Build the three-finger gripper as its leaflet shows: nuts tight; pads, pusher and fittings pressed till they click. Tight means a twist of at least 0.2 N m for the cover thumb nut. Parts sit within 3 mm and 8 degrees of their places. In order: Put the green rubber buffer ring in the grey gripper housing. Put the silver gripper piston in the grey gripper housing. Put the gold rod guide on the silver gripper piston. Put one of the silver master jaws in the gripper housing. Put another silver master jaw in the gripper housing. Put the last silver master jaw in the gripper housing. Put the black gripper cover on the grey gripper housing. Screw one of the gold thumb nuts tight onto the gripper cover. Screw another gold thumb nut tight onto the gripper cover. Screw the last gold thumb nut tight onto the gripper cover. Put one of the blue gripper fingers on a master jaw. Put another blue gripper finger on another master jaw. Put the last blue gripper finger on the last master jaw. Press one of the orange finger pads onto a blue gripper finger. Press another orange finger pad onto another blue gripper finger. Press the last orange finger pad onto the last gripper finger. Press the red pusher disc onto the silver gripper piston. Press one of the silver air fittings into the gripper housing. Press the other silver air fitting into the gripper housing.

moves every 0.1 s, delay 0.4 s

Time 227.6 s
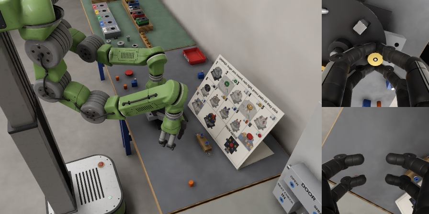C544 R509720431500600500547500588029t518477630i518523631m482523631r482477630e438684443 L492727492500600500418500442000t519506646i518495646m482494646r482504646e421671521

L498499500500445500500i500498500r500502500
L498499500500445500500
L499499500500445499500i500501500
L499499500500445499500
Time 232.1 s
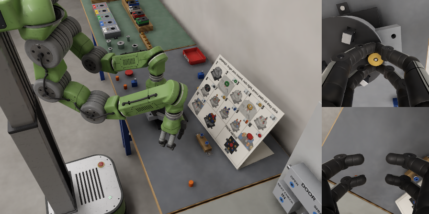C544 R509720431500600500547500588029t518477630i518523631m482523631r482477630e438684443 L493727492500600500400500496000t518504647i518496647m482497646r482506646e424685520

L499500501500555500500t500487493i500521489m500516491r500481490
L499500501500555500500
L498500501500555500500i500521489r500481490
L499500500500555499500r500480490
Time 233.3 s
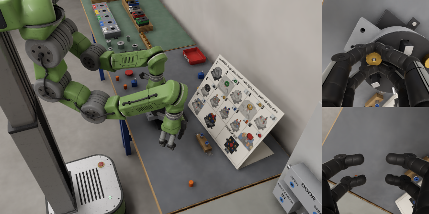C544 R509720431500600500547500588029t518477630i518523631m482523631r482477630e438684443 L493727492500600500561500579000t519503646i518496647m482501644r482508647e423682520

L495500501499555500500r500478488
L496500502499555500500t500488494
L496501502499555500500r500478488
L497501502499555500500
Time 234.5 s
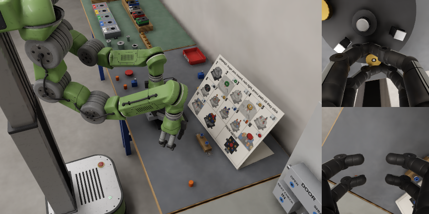C544 R509720431500600500547500588029t518477630i518523631m482523631r482477630e437684443 L492727491501600500510500401000t519496641i518492647m482505641r482510647e421675521

L501501504500518500500
L500501504500506500500
L501501504
L501501504501499499500
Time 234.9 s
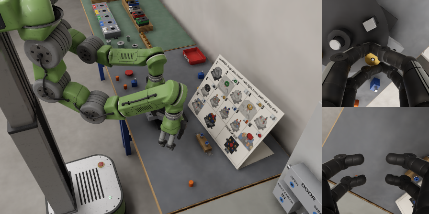C544 R509720431500600500547500588029t518477630i518523631m482523631r482477630e438684443 L492726491500600500433499426000t519496642i518492648m482505642r482512647e421672521

L502501505501497499500r500477490
L502501505501490499500t500501501i500516491m500503498r500483493
L503501506501480498500t500512504i500502496m500490502r500495498
L502501506501465499500t500519505i500492499m500481504r500505500
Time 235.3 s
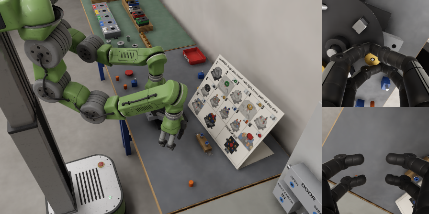C544 R509720431500600500547500588029t518477630i518523631m482523631r482477630e438684443 L492726491499600499421498438000t518496642i518493648m482504642r482511647e421671521

L500501503500453500500t500517504i500490499m500483503r500507500
L498499501500447500500i500491501
L497499500500445499500
L498499500501445500500
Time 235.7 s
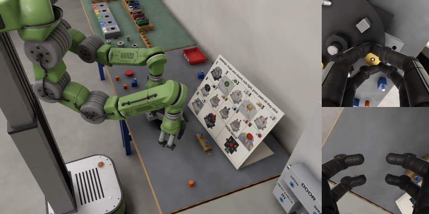C544 R509720431500600500547500588029t518477630i518523631m482523631r482477630e438684443 L492727492500600500430500429000t518500643i518493647m482501643r482509646e421672521

L499499500500446500500
L499499500500446500500
L499499500500446500500
L499499500500446500500
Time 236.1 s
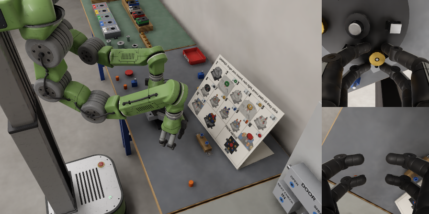C544 R509720432500600500547500588029t518477630i518523631m482523631r482477630e438684443 L492727493500600499494499400016t518516647i518485646m482484646r482515646e421675521

L499499500500446500500
L498499500500446500500
L499500500500446500500
L498500501500446500500
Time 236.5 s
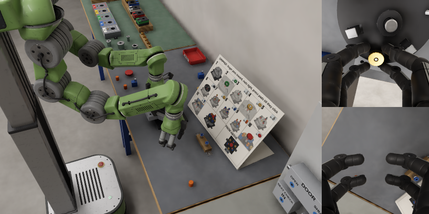C544 R509720431500600500547500588029t518477630i518523631m482523631r482477630e438684443 L492727492500600499565500424017t518517647i518484647m482484646r482516646e422677521

L498500501500447500500
L499500501500447500500
L499500501500446500500
L499500501500446500500
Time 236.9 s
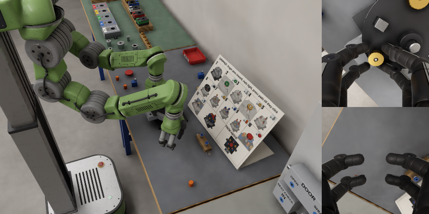C544 R509720431500600500547500588029t518477630i518523631m482523631r482477630e438684443 L492727492500600500600500492017t518517647i518484647m482484646r482516646e422680520

L498500501500446500500
L499501502500446500500r500502501
L499500502499446500500
L499500501499446500500
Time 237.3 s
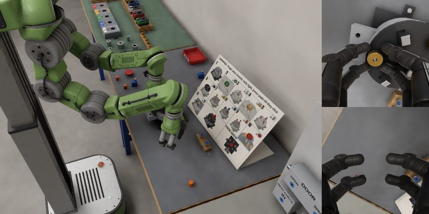C544 R509720431500600500547500588029t518477630i518523631m482523631r482477630e438684443 L493727492501600500577500564017t518517647i518484647m482484646r482515646e422681520

L499500500499446500500
L499500500500446500500
L499500501500448500500
L501499502500459500500
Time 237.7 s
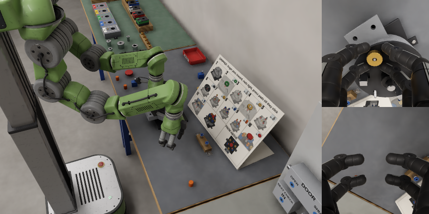C544 R509720431500600500547500588029t518477630i518523631m482523631r482477630e438684443 L493727492501600501521499598017t518517647i518484647m482484646r482516646e423683520

L503499503500471500500
L502500502499485500500
hold
hold
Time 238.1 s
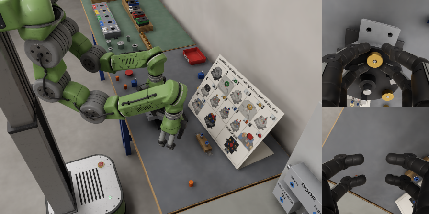C544 R509720431500600500547500588029t518477630i518523631m482523631r482477630e438684443 L492727491500600500439500580016t518517647i518484647m482483646r482516646e423684520

hold
hold
hold
L499499500500492500500t500495500i500505500m500504500r500495500
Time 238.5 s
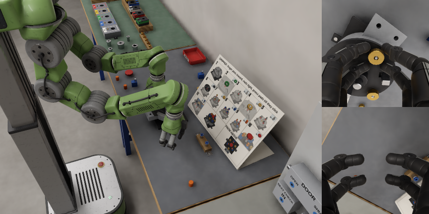C544 R509720432500600500547500588029t518477630i518523631m482523631r482477630e438684443 L493727492500600500420500560017t518517647i518484647m482484646r482516646e424684520

L499499500500483500500
L498499500500471500500t500495500i500505500r500495500
L498499501500462500500t500495500i500505500m500504500r500495500
L498499501500457499500t500495500i500505500m500504500r500495500
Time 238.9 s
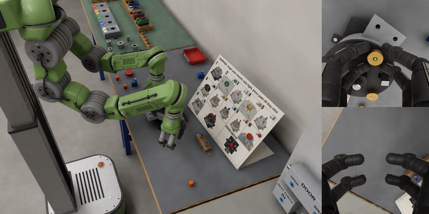C544 R509720431500600500547500588029t518477630i518523631m482523631r482477630e438684443 L493727492500600500421500561017t518517647i518484647m482484646r482516647e424684520

L498499501500458499500t500495500i500505500m500504500r500495500
L498499500500464500500t500495500i500505500m500504500r500495500
L499499500500471500500i500504500m500504500r500496500
L499499500500480500500m500505501
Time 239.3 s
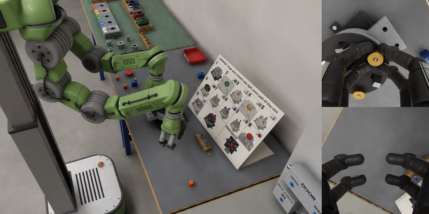C544 R509720431500600500547500588029t518477630i518523631m482523631r482477630e438684443 L493727492500600500404500527006t518511647i518489647m482487646r482511647e424685520

L499500500500490500500t500498499i500503499m500501500r500498499
L499500500500507500500t500493497i500509496m500508496r500491496
L499500500500523500500t500490496i500514494m500511494r500487494
L499500501500538500500t500488494i500517491m500514492r500484492
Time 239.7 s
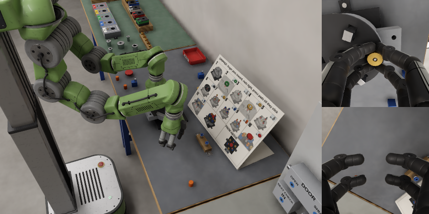C544 R509720431500600500547500588029t518477630i518523631m482523631r482477630e438684443 L492727492500600500403500475000t518506647i518493647m482491647r482506647e424685520

L499500501500549500500
L499500501500554500500i500516492m500513494
L499500500500555500500t500486493i500520489m500516492r500483490
L498500500500555500500
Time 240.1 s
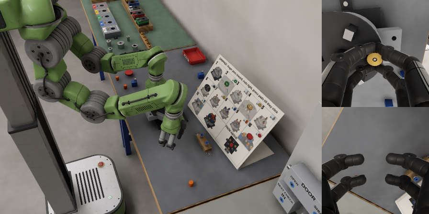C544 R509720431500600500547500588029t518477630i518523631m482523631r482477630e438684443 L492727492500600500402500481000t519504647i518495647m482494646r482504646e424685520

L498499501500556500500
L498499501500556500500r500482490
L498501501500555500500
L498500501500555500500t499487493i500520489
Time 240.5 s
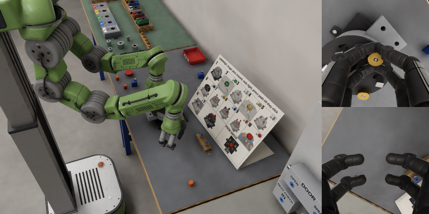C544 R509720431500600500547500588029t518477630i518523631m482523631r482477630e438684443 L493727492500600500410500543000t519504646i518495647m482495645r482503646e424684520

L498500502500555500500t499488494i500519490m500515493r500485492
L499500501500555500500
L498500502500555500500
L498500501500555500500m500517491
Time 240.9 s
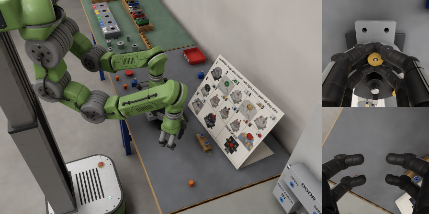C544 R509720431500600500547500588029t518477630i518523631m482523631r482477630e438684443 L493727492500600500477500597000t520503646i518495647m482496645r482501645e423683520

L499500501500555499500t499489495i500518491r500486493
L498500501500555500500t499489494m500517491
L499500501500555500500t499490495i500517491m500516492r500488494
L499500501500556500500m500517492
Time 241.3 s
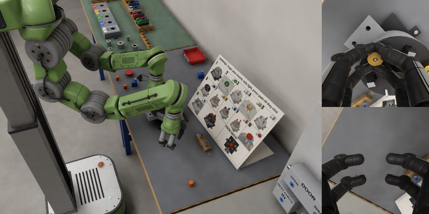C544 R509720431500600500547500588029t518477630i518523631m482523631r482477630e438684443 L493727492500600500553500585000t519503646i518496647m482493646r482501645e423682520

L499500501500556499500t500488494i500518490m500519491r500486493
L498500501500555499500t500487493i500519489m500519490r500486492
L498500501500555500500t500488494i500518491
L498500502500555500500i500518490
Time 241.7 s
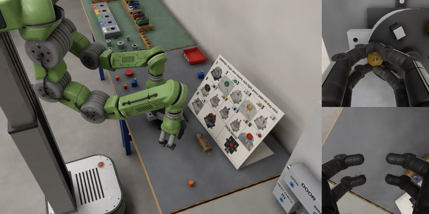C544 R509720431500600500547500588029t518477630i518523631m482523631r482477630e438684443 L492727492500600500598500522000t519503646i518496647m482492647r482500645e423680520

L499500502500555500500t499486493i500519490m500520490r500485492
L499501501500555500500e501497500
L499501501500555500500
L499501501500555500500m500521489
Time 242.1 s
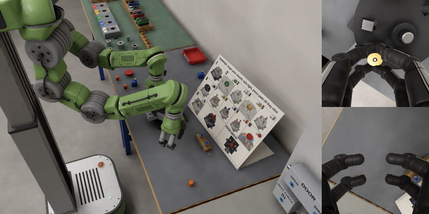C544 R509720431500600500547500588029t518477630i518523631m482523631r482477630e438684443 L492727492500600500584500446000t519504646i518497646m482492647r482500644e422678520

L499501500500556500500
L499501500500556500500i500516491m500520489r500486492
L498501499500554501500t500484492
L498501499500545501500
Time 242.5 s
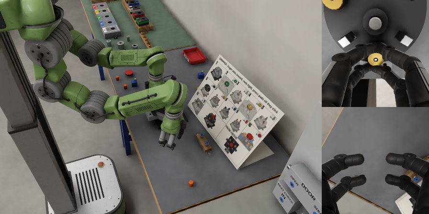C544 R509720431500600500547500588029t518477630i518523631m482523631r482477630e438684443 L492727492500600500530500405000t519506647i518498645m482491647r482499644e421676521

L497501499500534501500
L497501500500519500500
hold
Li500516493
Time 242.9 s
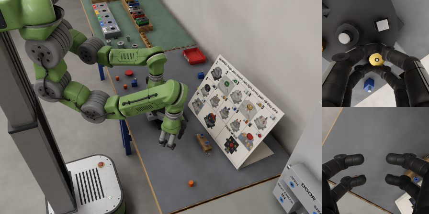C544 R509720432500600500547500588029t518477630i518523631m482523631r482477630e438684443 L493727492501600500445501416000t518505647i518499644m482492647r482499644e421673521

hold
hold
hold
L497501500500491501500t500484492r500488494
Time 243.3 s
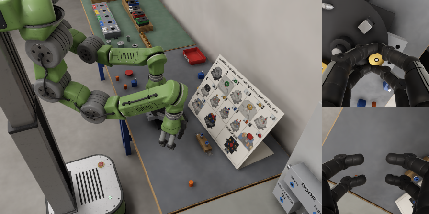C544 R509720431500600500547500588029t518477630i518523631m482523631r482477630e438684443 L493727492501600500422501438000t518505647i518500643m482491647r482498643e421672521

L497501500500480501500t500490494i500508496m500516493r500495497
L497501500500465500500t500501497i500494500m500503497r500508501
L498502501501454500500t500509499i500485502m500494500r500518503
L499501501501447500500t500509499i500485502m500493500r500517503
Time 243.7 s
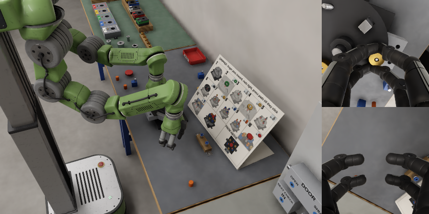C544 R509720431500600500547500588029t518477630i518523631m482523631r482477630e438684443 L493727492501600500422500438000t518506648i518500644m482490647r482497643e421672521

L499500501500446500500i500488502
L499500502500446500500t500504501
L499500502500446500500
L499500501500446500500
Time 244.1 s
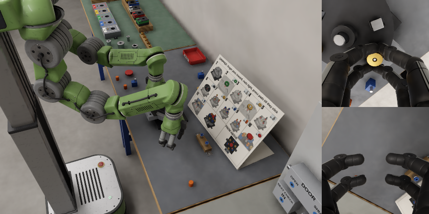C544 R509720431500600500547500588029t518477630i518523631m482523631r482477630e438684443 L492727492500600500456500410000t519509646i518495644m482490645r482504644e421674521

L499500501500446500500
L500500501501446500500
L500500501500446500500
L500500501500446500500
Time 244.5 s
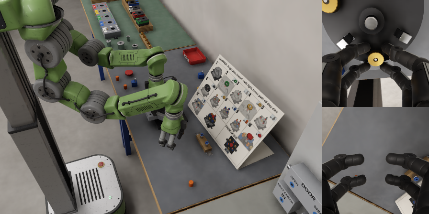C544 R509720431500600500547500588029t518477630i518523631m482523631r482477630e438684443 L492727492500600500532500405017t518517647i518484646m482484646r482516646e422677521

L499500501500446500500
L498500501500446500500
L498500500500446500500
L498500501500446501500
